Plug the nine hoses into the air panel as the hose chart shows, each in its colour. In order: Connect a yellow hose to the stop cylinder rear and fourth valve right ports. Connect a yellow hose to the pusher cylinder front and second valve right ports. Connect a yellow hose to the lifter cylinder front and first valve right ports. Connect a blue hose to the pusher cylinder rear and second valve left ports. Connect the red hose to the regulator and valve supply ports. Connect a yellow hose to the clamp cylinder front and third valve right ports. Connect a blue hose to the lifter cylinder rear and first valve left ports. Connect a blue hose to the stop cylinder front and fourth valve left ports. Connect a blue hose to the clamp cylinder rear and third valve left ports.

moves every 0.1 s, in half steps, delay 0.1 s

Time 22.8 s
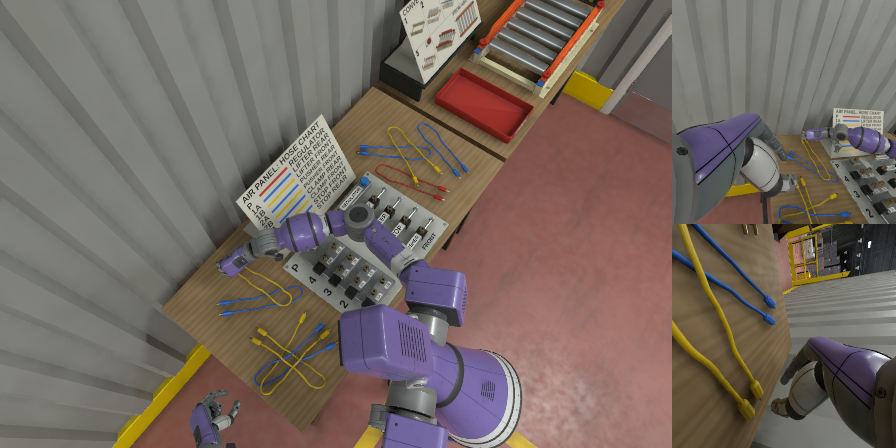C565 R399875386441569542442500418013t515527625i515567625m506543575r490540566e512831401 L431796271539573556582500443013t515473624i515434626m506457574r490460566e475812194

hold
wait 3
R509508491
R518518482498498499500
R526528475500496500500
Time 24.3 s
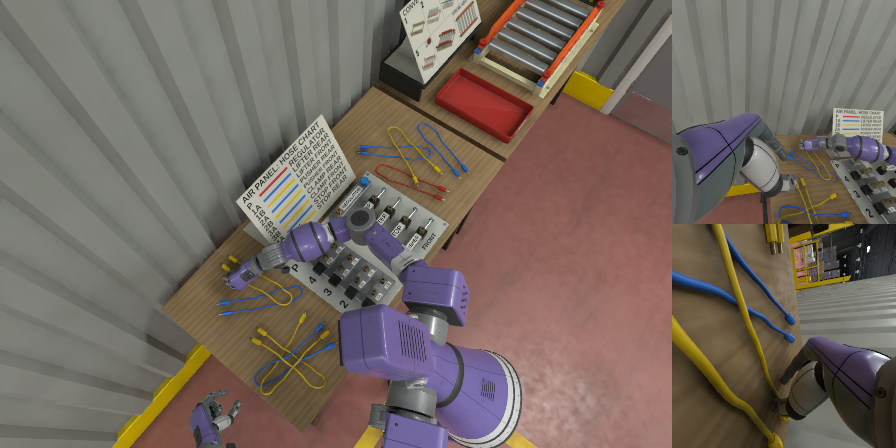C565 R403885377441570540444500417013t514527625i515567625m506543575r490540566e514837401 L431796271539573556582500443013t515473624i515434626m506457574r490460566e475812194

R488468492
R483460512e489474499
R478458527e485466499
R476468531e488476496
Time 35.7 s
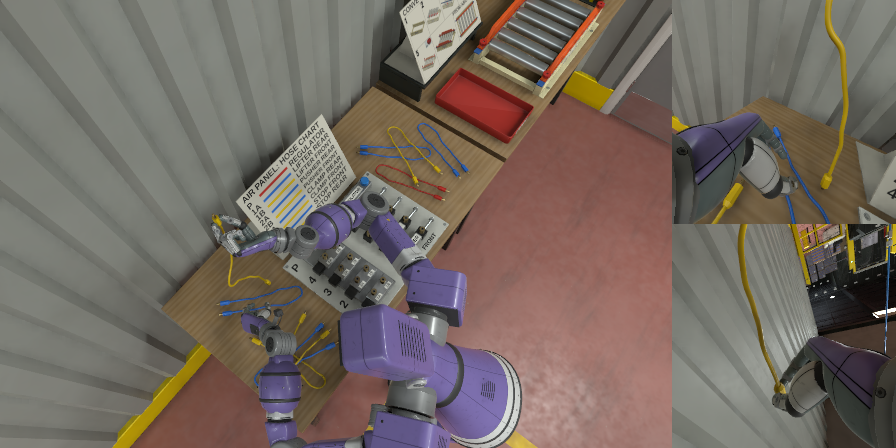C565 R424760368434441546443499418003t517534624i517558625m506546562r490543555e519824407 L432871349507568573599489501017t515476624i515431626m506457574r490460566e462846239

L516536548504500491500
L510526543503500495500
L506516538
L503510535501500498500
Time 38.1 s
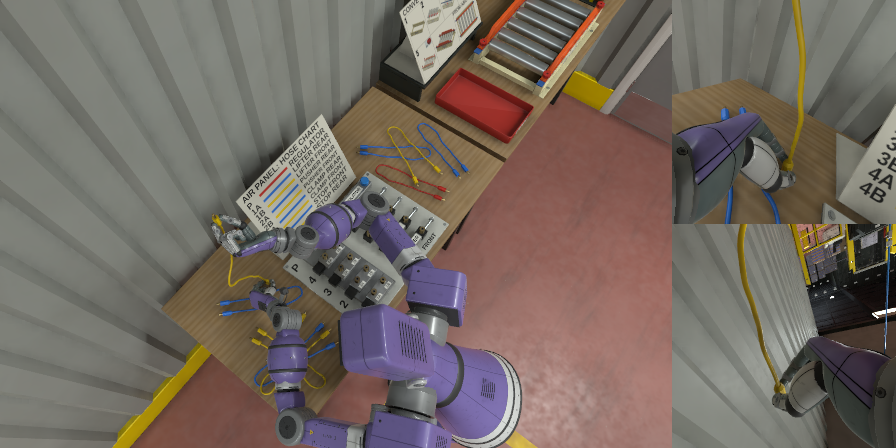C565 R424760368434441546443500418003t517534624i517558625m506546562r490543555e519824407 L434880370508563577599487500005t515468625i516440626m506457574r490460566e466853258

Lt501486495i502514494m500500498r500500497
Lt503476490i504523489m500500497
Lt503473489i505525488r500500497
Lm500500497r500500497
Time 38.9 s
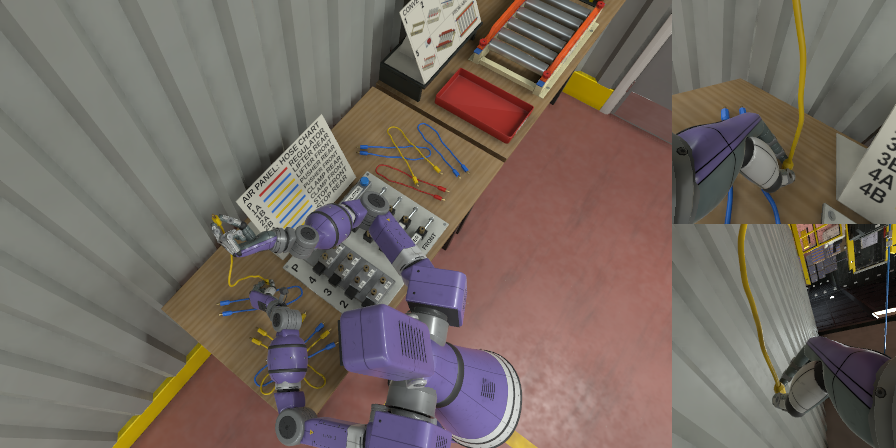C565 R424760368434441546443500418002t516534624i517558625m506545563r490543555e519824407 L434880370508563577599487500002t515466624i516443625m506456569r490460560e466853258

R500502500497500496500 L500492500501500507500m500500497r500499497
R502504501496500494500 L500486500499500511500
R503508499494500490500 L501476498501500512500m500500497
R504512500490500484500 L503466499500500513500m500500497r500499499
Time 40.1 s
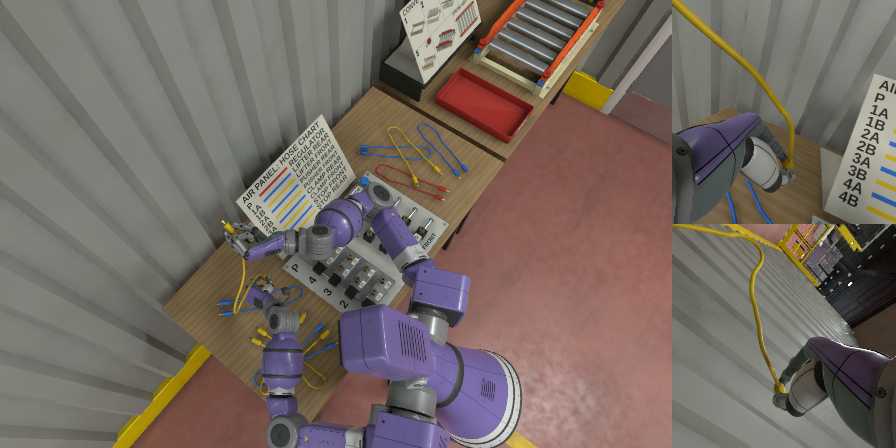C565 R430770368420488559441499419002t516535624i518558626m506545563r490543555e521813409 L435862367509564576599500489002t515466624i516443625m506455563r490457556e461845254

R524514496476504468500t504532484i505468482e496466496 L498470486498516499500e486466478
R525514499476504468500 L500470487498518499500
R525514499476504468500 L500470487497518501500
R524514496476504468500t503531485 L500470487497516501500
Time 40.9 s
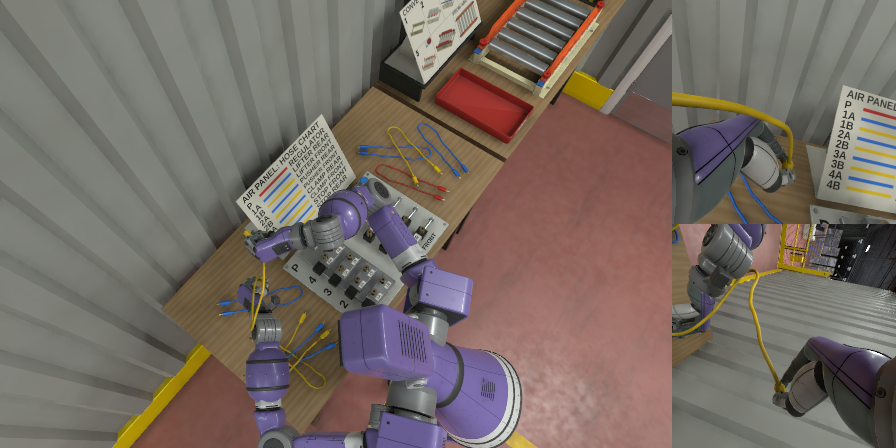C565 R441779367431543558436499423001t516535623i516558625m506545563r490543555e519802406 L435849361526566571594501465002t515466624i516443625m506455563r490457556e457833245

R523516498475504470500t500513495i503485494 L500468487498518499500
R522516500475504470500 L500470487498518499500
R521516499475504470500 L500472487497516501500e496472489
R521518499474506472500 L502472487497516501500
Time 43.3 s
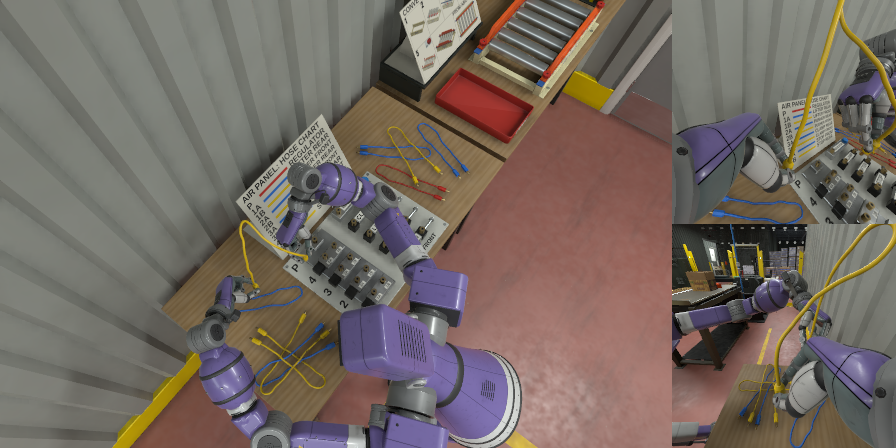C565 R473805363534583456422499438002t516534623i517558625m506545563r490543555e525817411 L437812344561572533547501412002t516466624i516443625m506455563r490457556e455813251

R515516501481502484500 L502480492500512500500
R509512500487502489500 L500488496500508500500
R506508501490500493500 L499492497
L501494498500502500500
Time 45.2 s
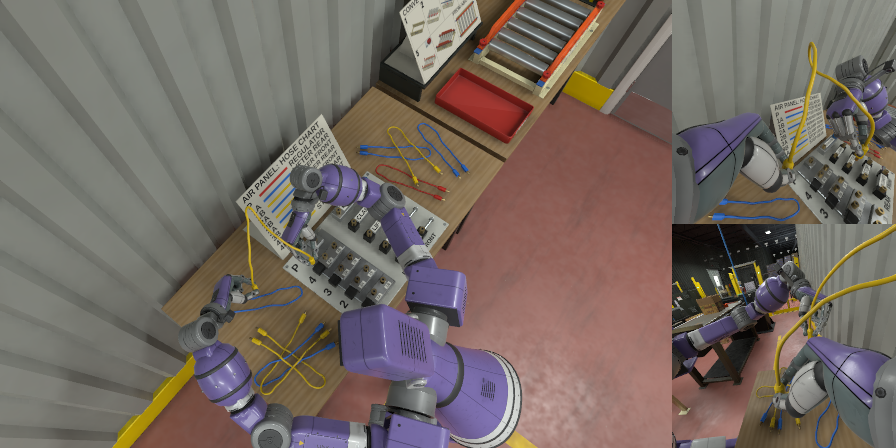C565 R476808363543571444421500439002t516534623i517558625m506545563r490543555e531821413 L438808343563572528540500408002t516466624i516442625m506455563r490457556e456809254

B497496487
R502500501 B493491472
B488486456
B484482442
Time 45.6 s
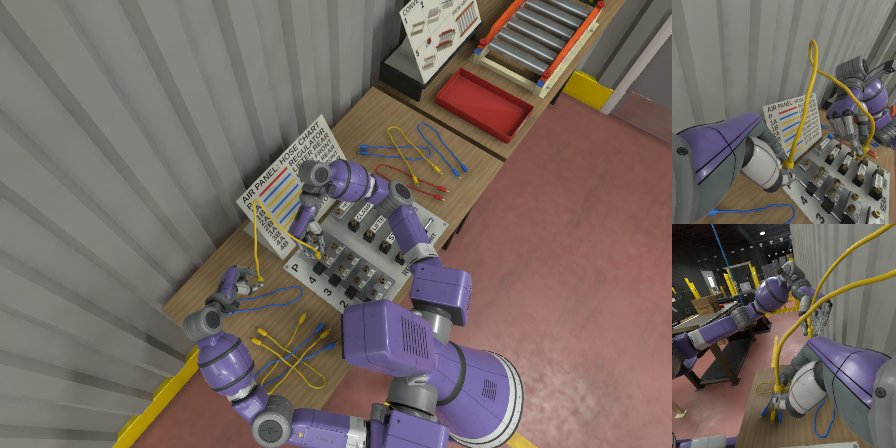C565 R482808369540571442417500444002t516534623i517558625m506545563r490543555e537821415 L443808351565572524535500406002t516466624i516442625m506455563r490457556e456809260

B482479434
B481478430
B482479431
B483480435
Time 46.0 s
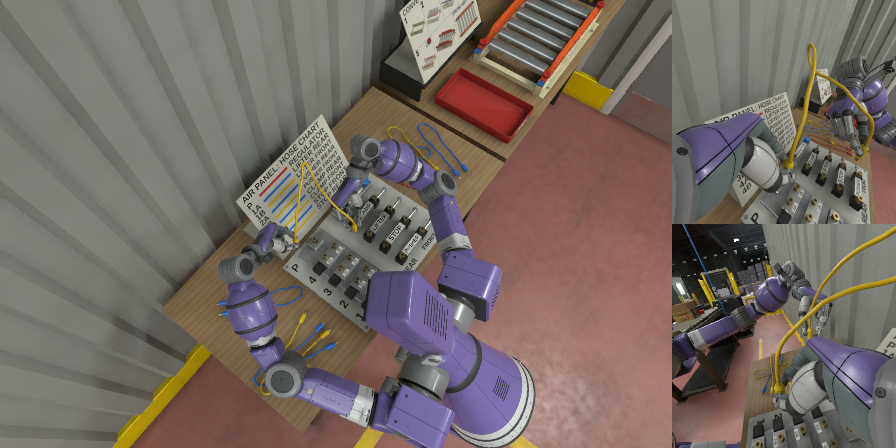C565 R510808391527571435408500461002t516534623i517558625m506545563r490543555e571821424 L468808380568572511516500401002t516466624i516442625m506455563r490457556e462809286

R501500498 Lt502474489 B486483446
B489487459
B493493474
hold
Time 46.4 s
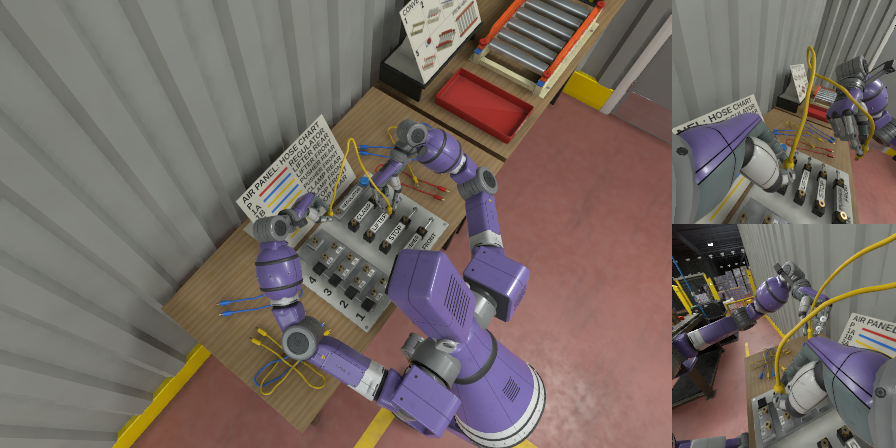C565 R534808402517571432403499475002t516534623i517558625m506545563r490543555e601821427 L490808398569573501501500400002t516466624i516442625m506455563r490457556e472809309

hold
hold
hold
hold
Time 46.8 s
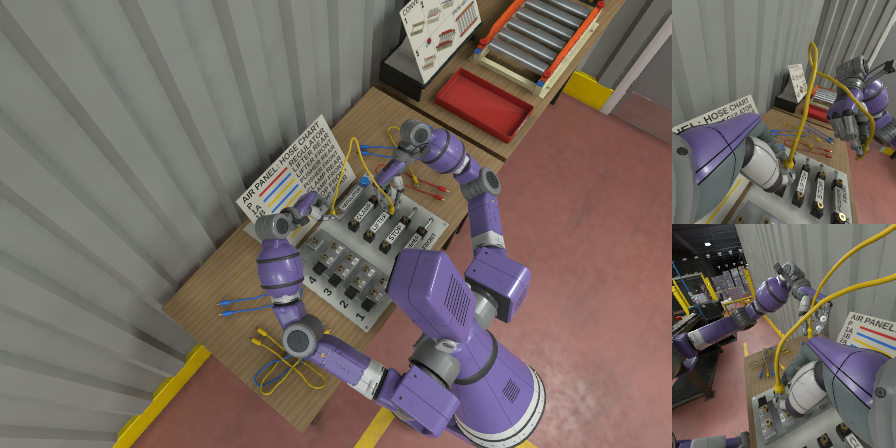C565 R534808402517571432403500475002t516534623i517558625m506545563r490543555e604821426 L490808398569572500500500400002t516466624i516442625m506455563r490457556e473809310

hold
hold
hold
hold
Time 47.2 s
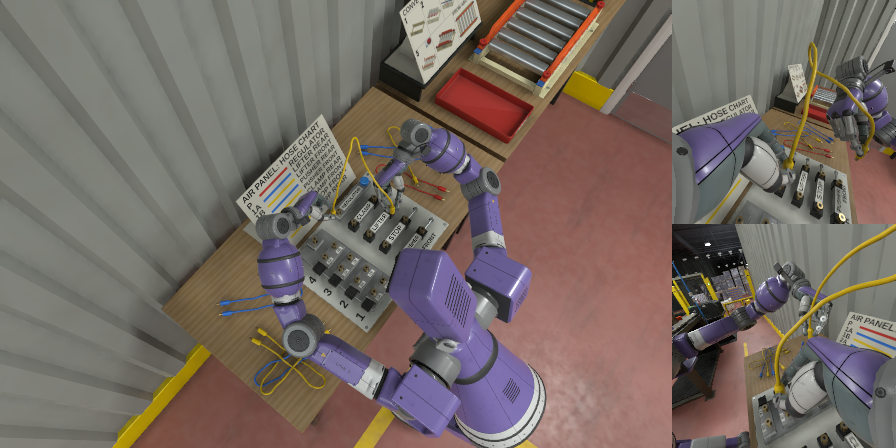C565 R534808402517571432403500475002t516534623i517558625m506545563r490543555e604821426 L491808399569572500500500400002t516466624i516442625m506455563r490457556e473809311

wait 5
Rt502514496
hold
hold
R500508500500504500500 L500508500500496500500
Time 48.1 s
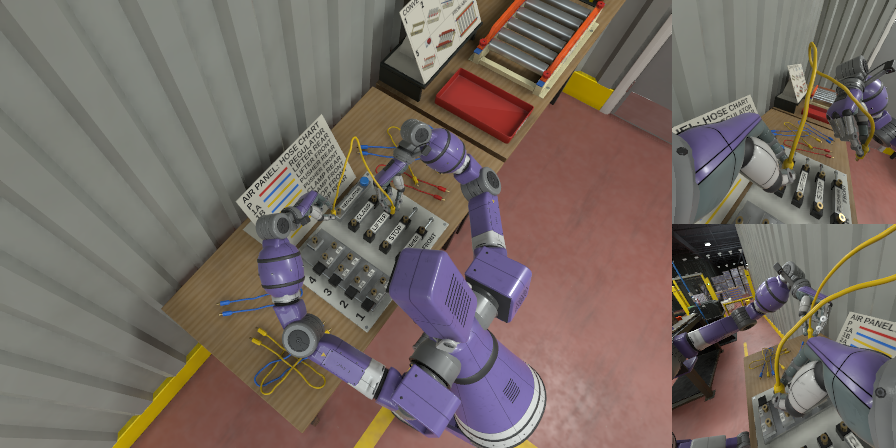C565 R534808402517571432403500476002t517534624i517558625m506545563r490543555e604821426 L491808399569572500500500400002t516466624i516442625m506455563r490457556e473809311

R502520501500510500500 L500520500500490500500
R504536502497518501500 L498538499500482500500
R504550502496524503500 L498552499501476498500
R506566501496530503500t499515495 L498566499501470498500
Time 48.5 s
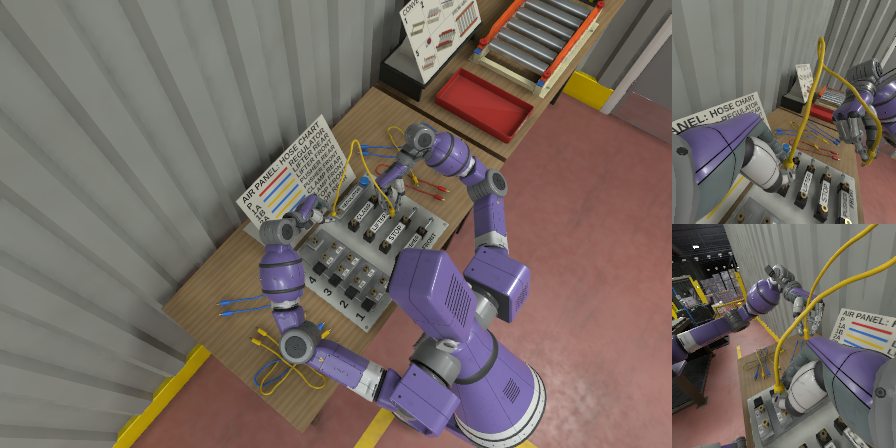C565 R534814402510570430401499485002t518534624i517558625m506545563r490543555e610823426 L491814399569572507510500400002t516466624i516442625m506455563r490457556e471812307

R506572501496534503500 L497572501501466498500
R506574501496538503500t500517494i502484494 L498576499500464500500
R506574501496536503500t501520493i503480492 L498574499502466501500e486528451
R507576499496536503500t501523491i503477490 L500576500503466499500
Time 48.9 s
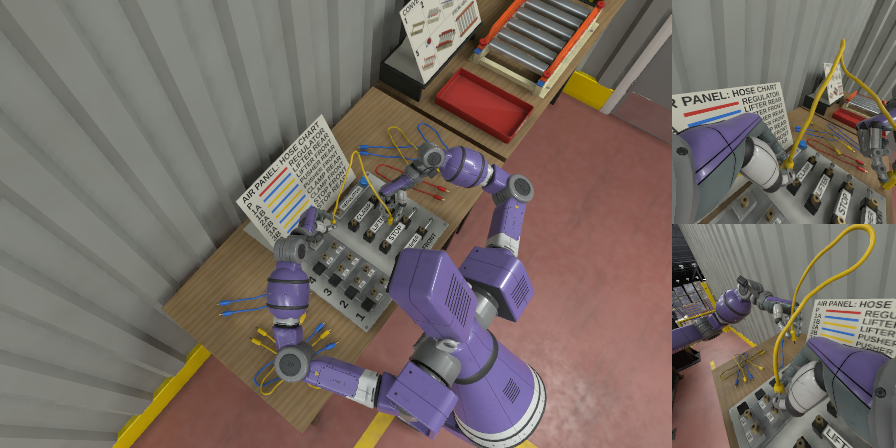C565 R535829403491569428401497510002t517534624i517558625m506545563r490543555e628823421 L490829400565572523533500406002t516466624i516442625m506455563r490457556e467822297

R506576501498536504500t502526489i504474488 L500576500501466498500
R506570501498532504500t503529487i502471485 L500572500501470498500
R504570500497528501500t504532485i504468483 L500570500500474500500
R502566501497520501500t504530486i506471485 L500566500500482500500
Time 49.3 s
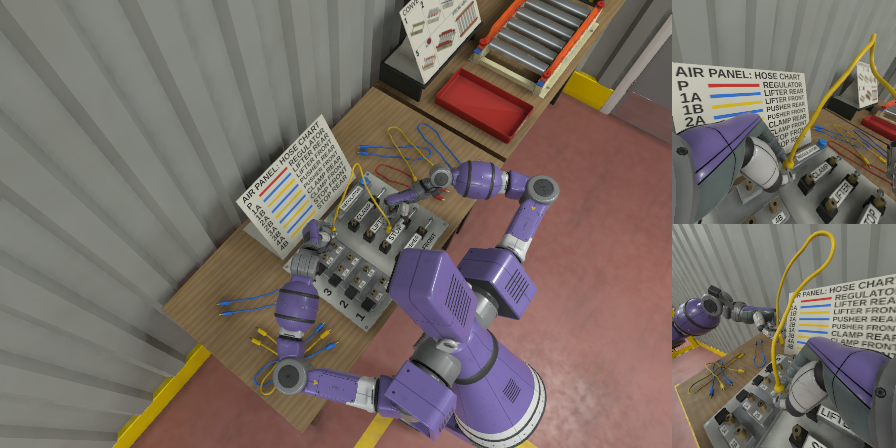C565 R535844403473567431406496533001t516535624i516558625m506545563r490543555e643813413 L490844400559571539554501416002t516466624i516442625m506455563r490457556e465828288

R500560500499510502500t502522491i504478490m500501499 L500562500500490500500
R502554501t501514495i503486495 L500554500
R500546500 L500546500
R500536500i501485494 L500536500
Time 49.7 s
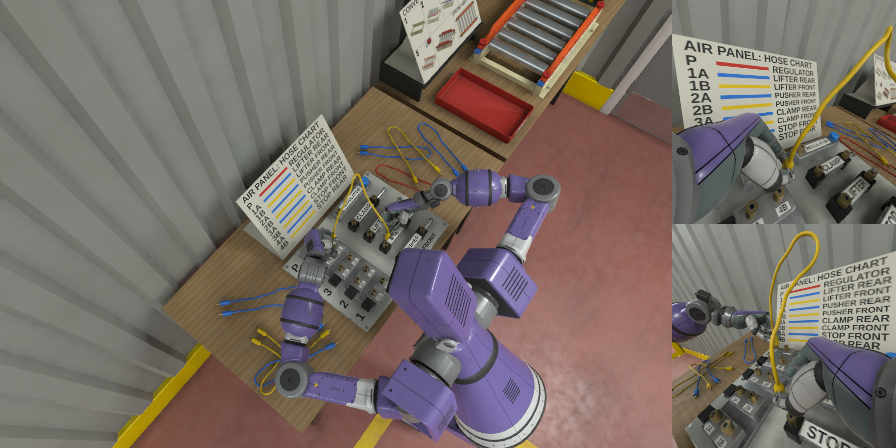C565 R535857403468566432408496539002t516534624i517558626m506546562r490543555e645812412 L490857400556571542559501420002t516466624i516442625m506455563r490457556e466835286

R500524500 L500524500e501506498
R500512500 L499512502
hold
L500500500
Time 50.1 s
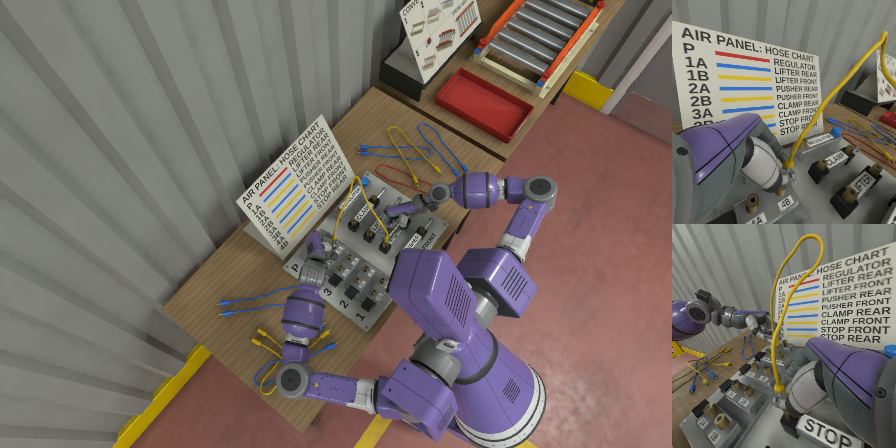C565 R535861403468566432408496539003t517534624i516558625m506546562r490543555e644814413 L490861401556571542559501420002t516466624i516442625m506455563r490457556e467837286

hold
hold
hold
Lt501474489
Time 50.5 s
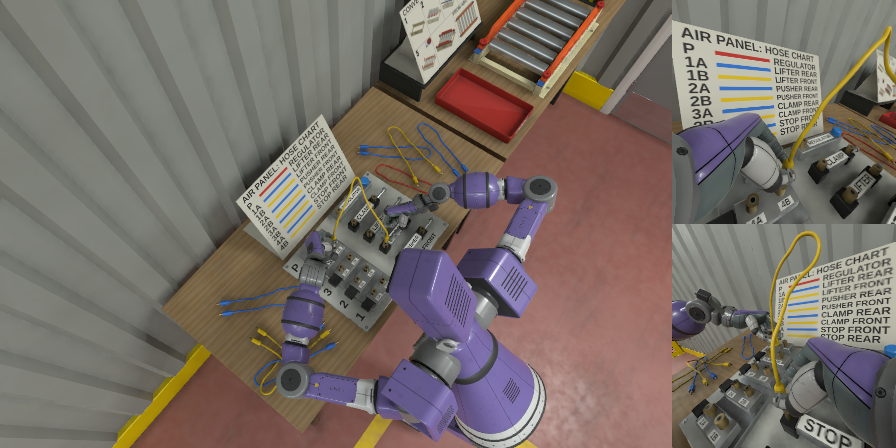C565 R535861403468566432408496539003t517534624i516558625m506546562r490543555e644814413 L490861400556571542559501420002t516466624i516442625m506455563r490457556e467837286

hold
hold
hold
hold
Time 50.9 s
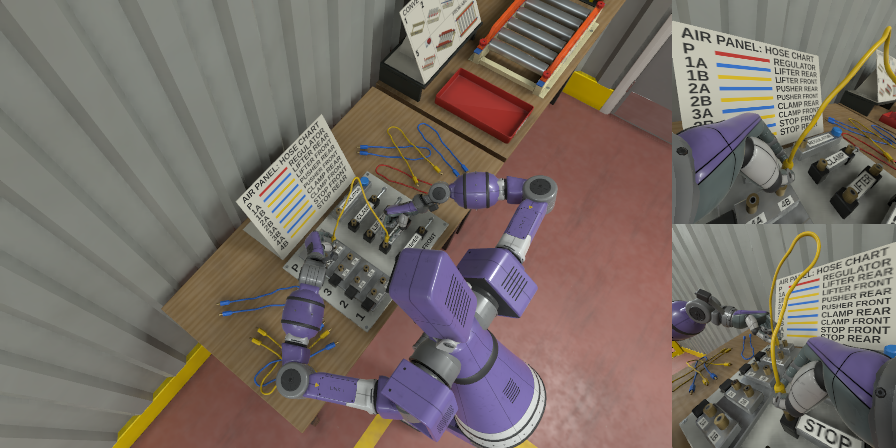C565 R535861403468566432408496539003t517534624i516558625m506546562r490543555e644814413 L490861400556571542559501420002t515466624i516442625m506455563r490457556e467837286

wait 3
Rt500514495m500499501
hold
R500502500502502501500 L500502500
R500506500504502502500 L500506500501500498500
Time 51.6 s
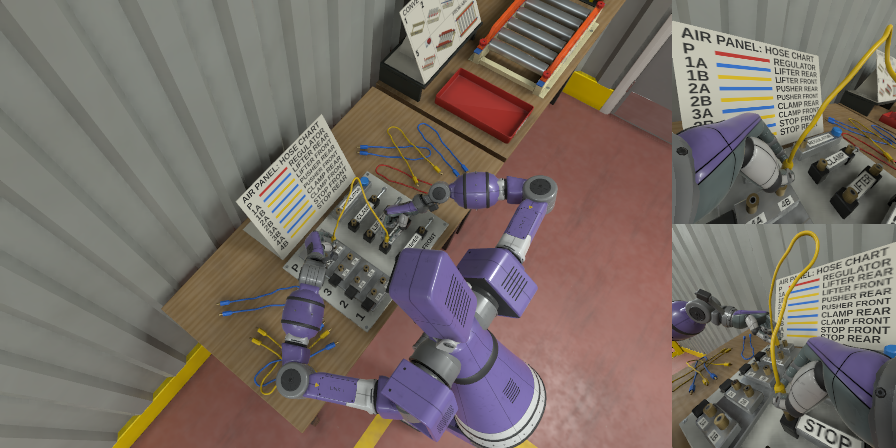C565 R535861403468566432408496539002t516534624i516558625m506545563r490543555e644814413 L490861400556571542559501420002t515466624i516442625m506455563r490457556e467837286

R500510500507500504500 L500512500500500496500
R500512500509500504500 L500514500500500496500
R500514500507500504500 L502514501500500496500
R502512501505500503500 L502512501
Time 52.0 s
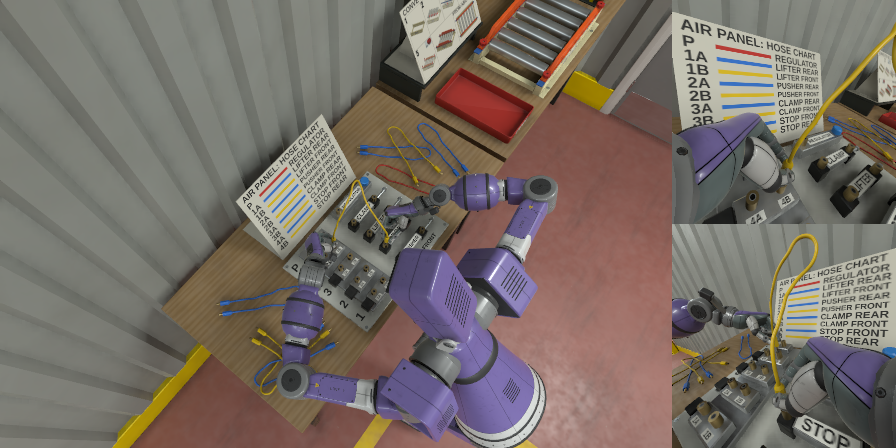C565 R535863403466569436409491540002t516534624i516558625m506545563r490543555e644813413 L490863400558570542559500420002t515466624i516442625m506455563r490457556e467838286

R500510500 L500510500
R500508500 L500510500
R500508500
L500504500
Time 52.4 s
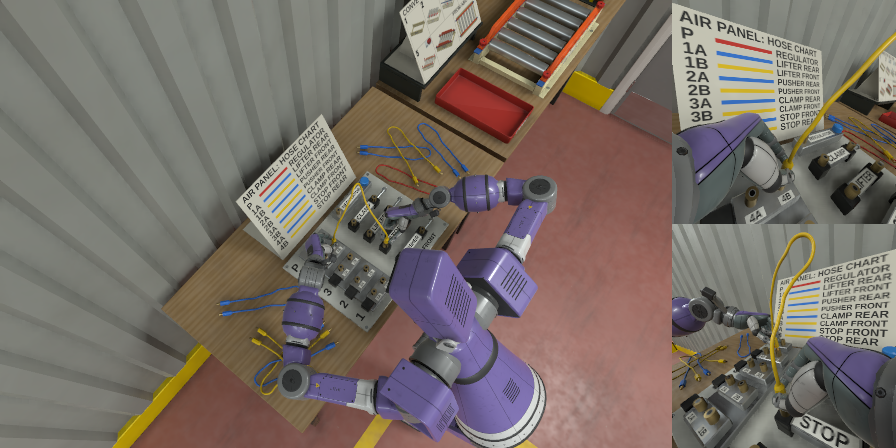C565 R535865403465569437409490539002t516534624i516558625m506545563r490543555e644814413 L490865401558569542559499420002t515466624i516442625m506455563r490457556e467840285

R500504500t499514495 Lt504474489
Rt499517494i503482493
Rt500521492i504478491
Rt500524490i505475489 L500502500
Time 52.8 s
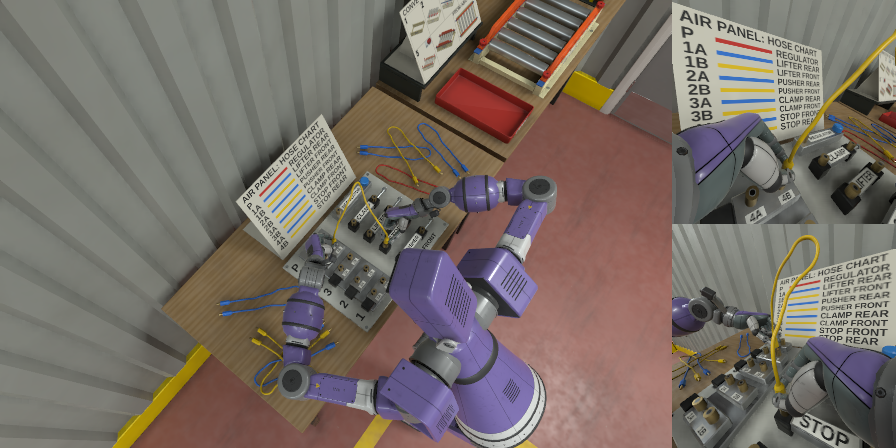C565 R535865403465569437409490539002t516534624i516558625m506545563r490543555e644814413 L490866400558569543559499420002t515466624i516442625m506455563r490457556e467840285

Rt501528487i506471486 Lt503473488i505526488
R500506500t501530486i506470484 L500504500t503472487i505527487
R500508500t501529487i506471485 L500508500
R500512500t501528487 L500512500
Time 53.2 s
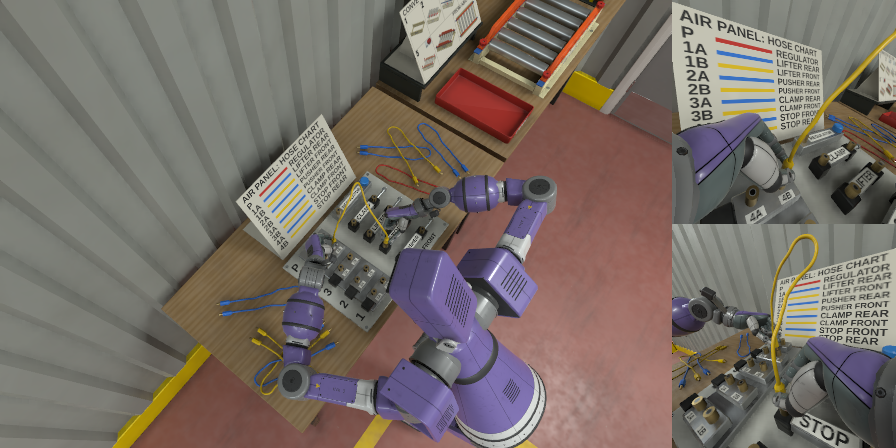C565 R535866403465569437409490539001t517535623i516558625m506545563r490543555e644814413 L490866400558569543559499420002t516465624i516442625m506455563r490457556e467840285

R500514500t500527488 L500514500t503472488
hold
Ri505472486
hold
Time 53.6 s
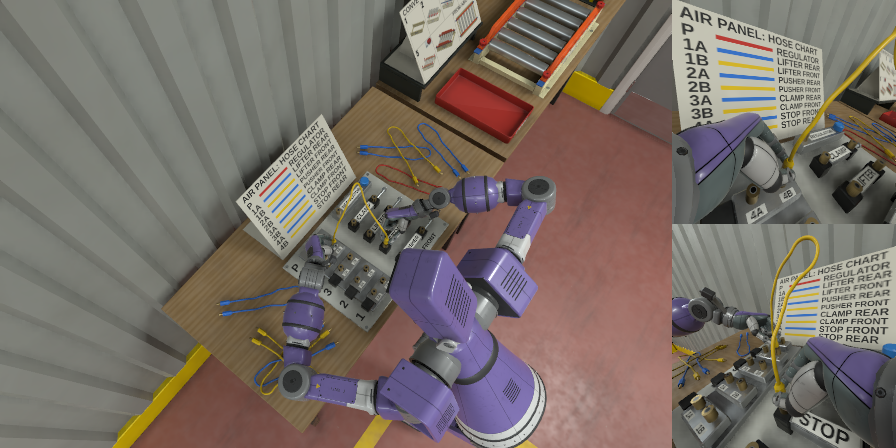C565 R535867403465569437409490540001t517535623i516558625m506545563r490543555e644815413 L490867400558569543560500420002t516465624i517442625m506455563r490457556e468841285

hold
hold
hold
Rt500526489i504472486
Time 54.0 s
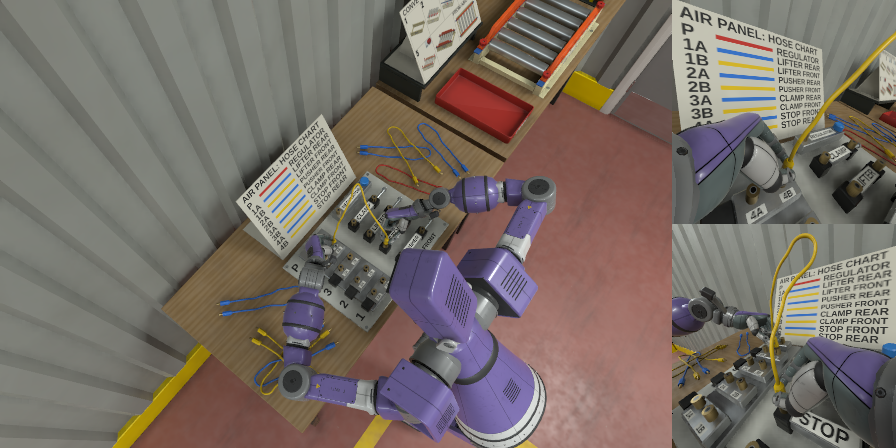C565 R535867403465569437409490540001t517535623i517558625m506545563r490543555e644815413 L490867400558569543560500420002t516465624i517442625m506455563r490457556e468841285

hold
Rt499517493i502481492 Lt502481493i503519492
R499502502t500504499i501495499 L499502502t500496499i500505499
R499498502t500499500i501501500 L501498503t500501500i499499500
R500498500t500499500i501501500 L501494503t499501500i498498500
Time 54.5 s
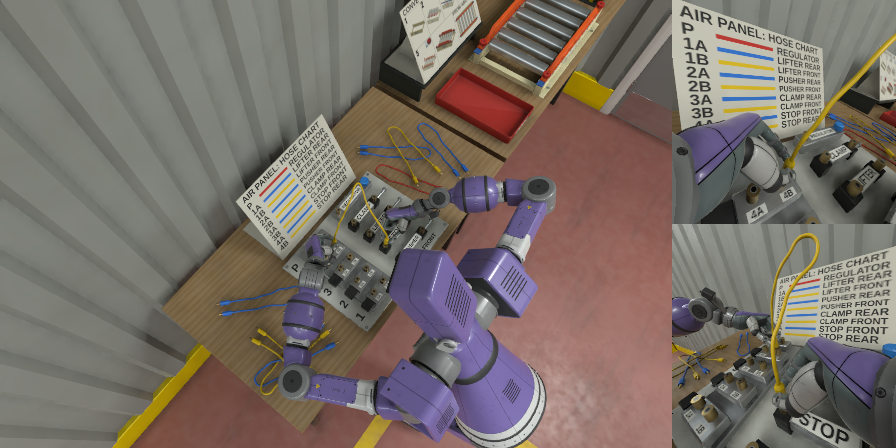C565 R535867403465569437409490539003t517534624i516559626m506545563r490543555e644815413 L490867400558569542560499420003t517466624i519441626m506455563r490457556e468841285

R500496500t500499500i501502500 Lt500501499i499498499
R500496500t500498500i500502500 L500496500t500502500i499498500
R498492499499500497500t500497500i500503500 L500492500t500504500i499496500
R499484497496500494500 L501484498
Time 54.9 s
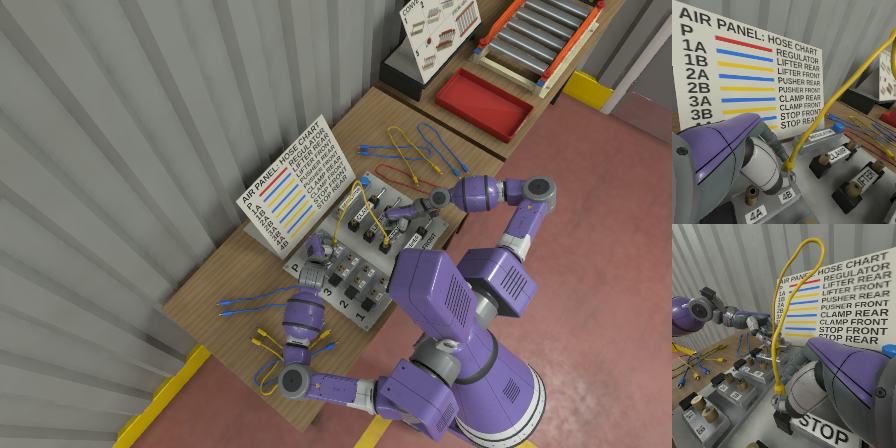C565 R535866403465569437409490539006t517532624i517562626m506545563r490543555e644814413 L490866400558569542559499420007t516469624i517438626m506455563r490457556e468841285

R499476497495500491500t500499500m500500501r500499501 L501476498t500502500m500501504r500501504
R499472497495500488500t499499500i499501499m500499505r500498505 L501474498502500501500i499499499r500502506
R497478496495500488500i499501500m500498507r500497506 L501476498m500501508r500502508
R499488497t499499501i499501500m500498508r500497507 Lt499500501i499500500m500500505
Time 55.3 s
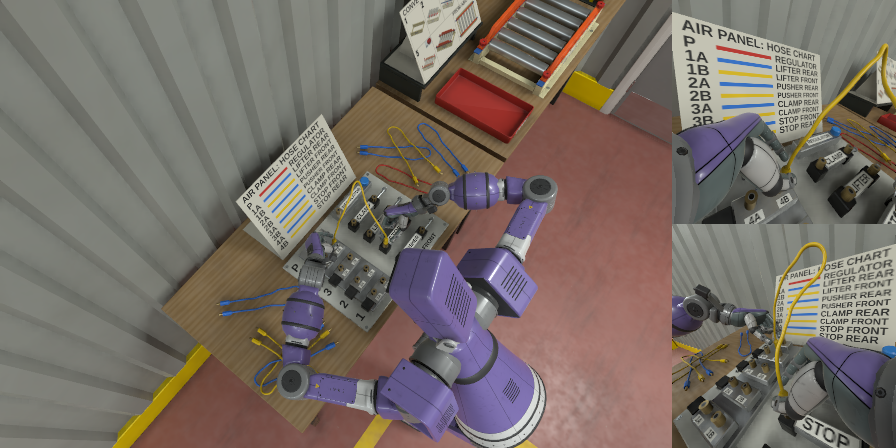C565 R535861402470569435408498540009t516530624i516564625m506544566r490542558e644814413 L490861400558569543560500420010t516471624i516436625m506456566r490459560e467839285

Rm500498504r500499506 L500496500r500500504
Ri499500500m500500502 Lm500500502
Rm500501502r500501503 Lm500500502r500500502
Rt500504500i500496500m500502503 Lt500495500i500504500m500500504
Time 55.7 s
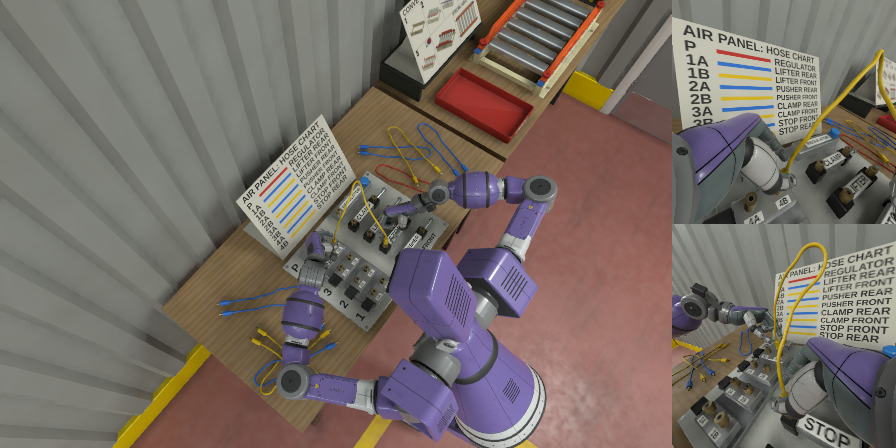C565 R535860402471569434408500540009t516529625i515565626m507542571r490540565e643814413 L490860400558569543560500420011t515471625i515435626m506456571r490459565e467838285

Rt499506500i500494500 Lt500493500i500506500
Li500506500
Rt500505500i501494500 Lt500494500i501506500
Rt500505500i501494500 Lt500494500i501506500
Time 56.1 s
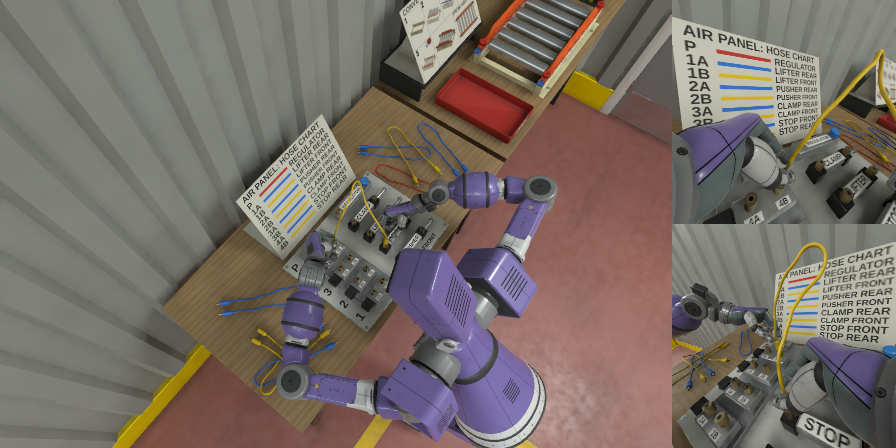C565 R535860402471569434408500540002t515534625i516560626m507544574r490540566e643814413 L490860400558569543560500420002t515465625i516441626m506456574r490460566e467838285

Rt500505500i501494500 Lt500494500i501506500
Rt500505500i501493500 Lt500494499i501507499
Rt500506500i501493499 Lt500492499i501507498
Rt500508499i501492498 Li500504499
